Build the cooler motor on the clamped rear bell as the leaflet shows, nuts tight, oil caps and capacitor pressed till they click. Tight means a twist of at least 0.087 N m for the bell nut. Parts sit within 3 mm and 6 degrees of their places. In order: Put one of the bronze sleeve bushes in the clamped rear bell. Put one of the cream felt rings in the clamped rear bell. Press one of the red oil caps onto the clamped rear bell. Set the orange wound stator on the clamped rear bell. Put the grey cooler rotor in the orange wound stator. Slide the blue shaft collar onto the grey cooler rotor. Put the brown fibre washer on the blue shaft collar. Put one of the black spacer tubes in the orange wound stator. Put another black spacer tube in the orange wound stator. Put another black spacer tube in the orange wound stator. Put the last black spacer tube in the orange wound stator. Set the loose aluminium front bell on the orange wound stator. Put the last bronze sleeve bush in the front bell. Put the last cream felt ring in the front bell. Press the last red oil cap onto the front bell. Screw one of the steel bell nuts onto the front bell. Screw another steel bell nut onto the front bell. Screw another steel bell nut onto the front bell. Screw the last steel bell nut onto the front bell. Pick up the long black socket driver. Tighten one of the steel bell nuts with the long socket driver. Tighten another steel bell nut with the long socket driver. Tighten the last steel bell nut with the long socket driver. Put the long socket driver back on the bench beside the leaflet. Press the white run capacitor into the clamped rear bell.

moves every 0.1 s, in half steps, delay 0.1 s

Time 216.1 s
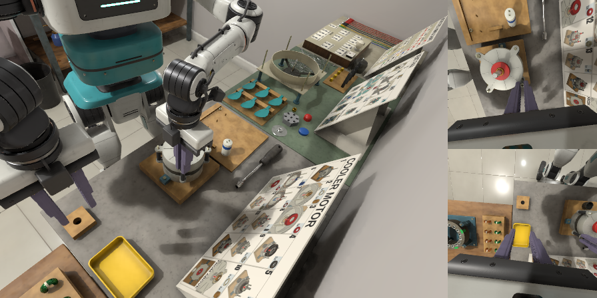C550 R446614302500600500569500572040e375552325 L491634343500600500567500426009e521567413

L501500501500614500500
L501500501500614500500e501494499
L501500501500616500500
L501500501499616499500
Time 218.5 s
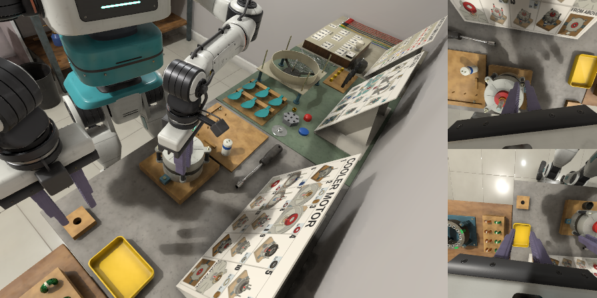C550 R446614302500600500569500572040e375553325 L491633344500600500470500404016e521567413

L500502500500384500500
L500500500500386500500e500498500
L500500500501386501500
L500498500500386500500
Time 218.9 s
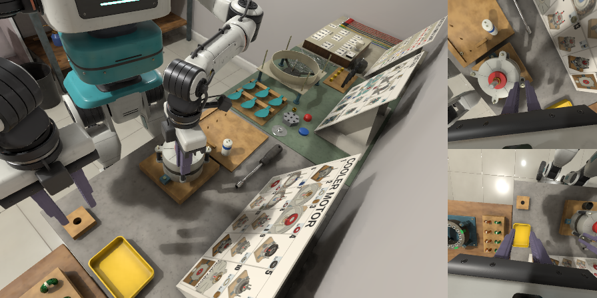C550 R446614302500600500569500572040e375552325 L491634344500600500554500416016e521567413

L500500500500386500500e500500500
L500500500500384500500
L500500500500384500500
L499502501501386501500e500502500
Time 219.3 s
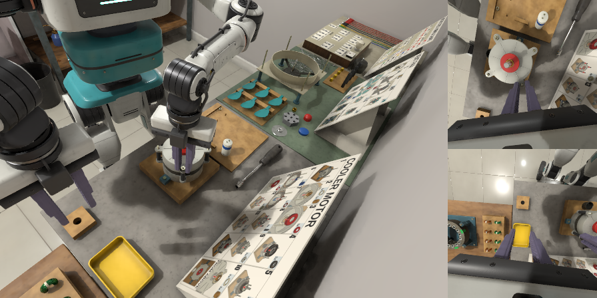C550 R446614302500600500569500572040e375552325 L491633344500600500599500488016e521567413

L500500500501386501500
L501498499500386500500
L499500499500386500500e499498499
L500502500500384500500
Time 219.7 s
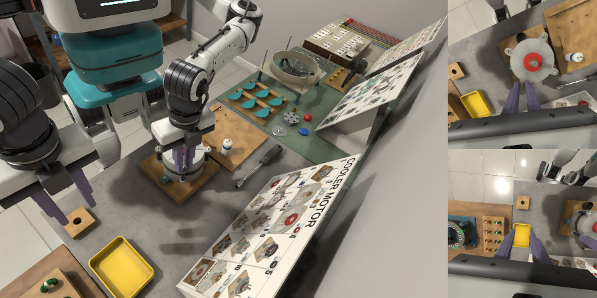C550 R446614302500600500569500572040e375552325 L491633344500600500573500568016e521568413

L500500500500384500500
L499500501500386500500
L500500500500394500484e500502500
L500500500500434500500
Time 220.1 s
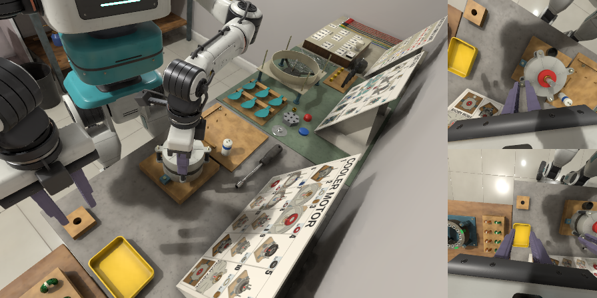C550 R446614302500600500569500572040e375553325 L491634344500600500495500600016e520569413

L500500500500476500500
hold
hold
hold
